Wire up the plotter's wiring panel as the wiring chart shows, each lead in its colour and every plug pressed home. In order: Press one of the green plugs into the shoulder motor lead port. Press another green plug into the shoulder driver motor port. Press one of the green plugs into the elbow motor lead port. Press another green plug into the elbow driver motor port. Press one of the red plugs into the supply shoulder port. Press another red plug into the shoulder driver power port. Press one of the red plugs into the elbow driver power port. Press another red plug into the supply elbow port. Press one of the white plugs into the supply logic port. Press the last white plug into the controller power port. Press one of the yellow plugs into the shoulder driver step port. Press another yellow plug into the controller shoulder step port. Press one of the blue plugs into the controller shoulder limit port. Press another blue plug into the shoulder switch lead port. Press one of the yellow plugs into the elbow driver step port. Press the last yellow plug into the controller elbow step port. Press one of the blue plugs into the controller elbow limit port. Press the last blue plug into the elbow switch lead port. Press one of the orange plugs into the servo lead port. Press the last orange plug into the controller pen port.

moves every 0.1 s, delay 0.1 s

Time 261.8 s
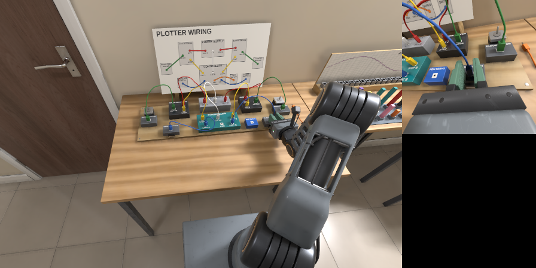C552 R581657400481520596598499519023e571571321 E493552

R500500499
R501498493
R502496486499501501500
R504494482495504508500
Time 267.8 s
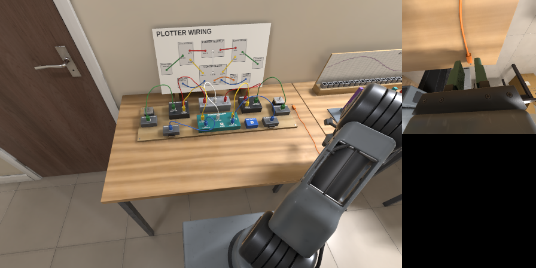C552 R627663348504598481598500520023e578563308 E493552

R499511500
R499516500500501500500
R500517500
R500514500
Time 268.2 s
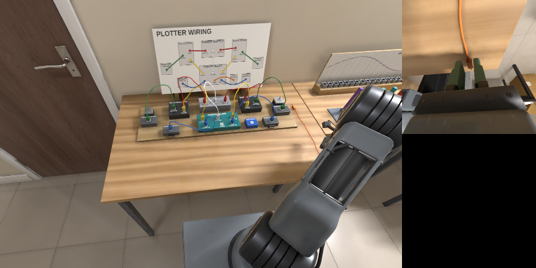C552 R626670348504598481598500519020e579566310 E493552

R500509500
R500505500
hold
hold
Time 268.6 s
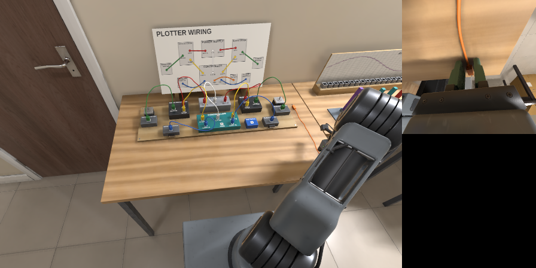C552 R626671348504598481598500519020e580567311 E493552

R500499500500500500479
hold
hold
hold
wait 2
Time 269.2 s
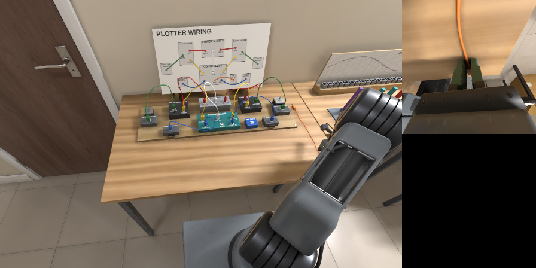C552 R627671348504598481598500519011e580567311 E493552

hold
hold
R499494499
R499487496
R497476488501499503500
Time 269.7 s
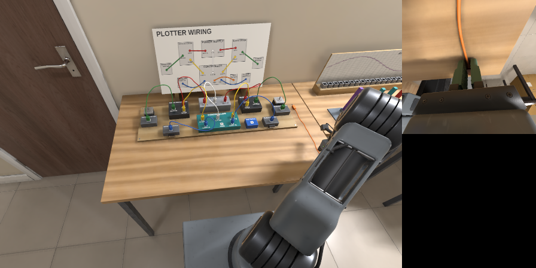C552 R626670348504598481598500519010e579565310 E493552

R494467479501498506500
R490459469502497510500
R488457462503496512500
R487458457504496513500
